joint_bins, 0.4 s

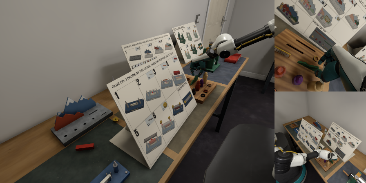R joints -31 103 101 74 -21 31, 464 -522 950, 0 0 -100, 100 0 0, 8, tips 15 30 124, 15 63 125, 6 43 75, -10 40 66, -21 39 60. Torso joints 361. Base. Camera 125 303 1345, 61 -59 -52, -71 -70 -4

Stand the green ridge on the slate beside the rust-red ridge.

116 133 126 118 140 142 22 128 128 128 128 128 128 128 128 128 128 128 128 128 128 128 128 128 128 128
